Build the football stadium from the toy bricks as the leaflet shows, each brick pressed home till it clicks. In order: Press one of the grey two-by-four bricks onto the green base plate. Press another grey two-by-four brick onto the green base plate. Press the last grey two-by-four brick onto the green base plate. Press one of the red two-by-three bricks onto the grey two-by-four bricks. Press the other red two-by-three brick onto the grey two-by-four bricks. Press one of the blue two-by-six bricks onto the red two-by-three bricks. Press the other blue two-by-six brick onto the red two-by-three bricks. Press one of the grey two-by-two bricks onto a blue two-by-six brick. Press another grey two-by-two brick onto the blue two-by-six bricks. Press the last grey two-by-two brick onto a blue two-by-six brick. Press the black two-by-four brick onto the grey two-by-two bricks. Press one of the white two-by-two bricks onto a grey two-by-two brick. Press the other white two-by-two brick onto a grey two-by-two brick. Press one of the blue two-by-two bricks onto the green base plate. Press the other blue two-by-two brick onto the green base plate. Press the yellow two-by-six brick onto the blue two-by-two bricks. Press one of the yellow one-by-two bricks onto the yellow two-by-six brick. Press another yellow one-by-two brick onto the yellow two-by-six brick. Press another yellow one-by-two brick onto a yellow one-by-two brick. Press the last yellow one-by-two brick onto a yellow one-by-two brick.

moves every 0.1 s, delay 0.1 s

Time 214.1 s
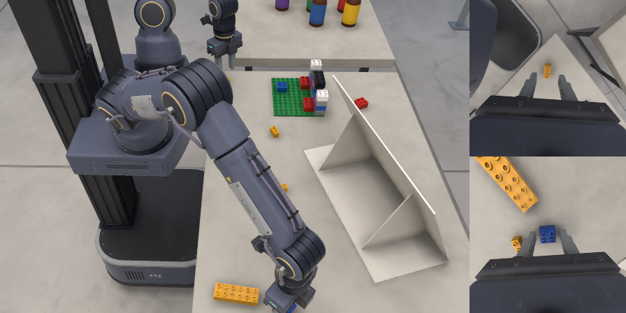C548 R522707329500600500566500575047e480597371 L488699526501600500576500565042e466569552

hold
hold
R499499500500500500460
R499499500500500500460
R499499501500500500460
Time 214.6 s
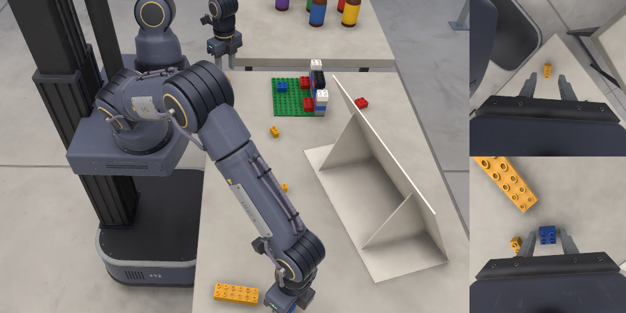C548 R523708329500600500566500575046e481598371 L488699526501600500576499565042e466569552

R499499501500500500461
hold
hold
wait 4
R500488501499499500500
R500477503499497500500
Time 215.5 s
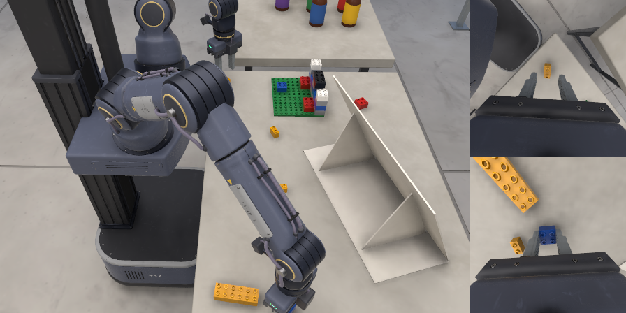C548 R522708329499600500566500575030e481598371 L488699526501600500576499565042e466569552

R500471513500495500500
R499474525501494500500
R500482536500494500500
R499492544500494500500
R500499548500494500500
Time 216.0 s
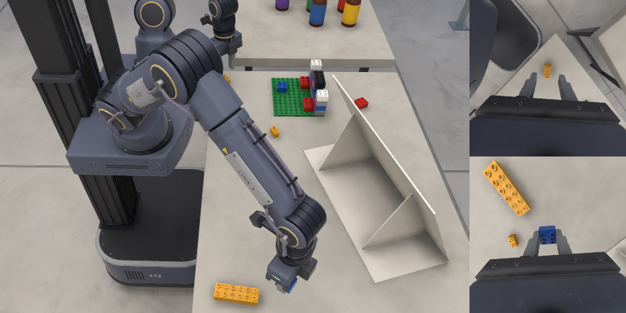C548 R523697340500600499559501581030e477588377 L488699526501600500576499565042e466569552

R501499548500495500500
R501499547500496500500
R500500546501496500500
R501500548501495500500
R501499548500495500500
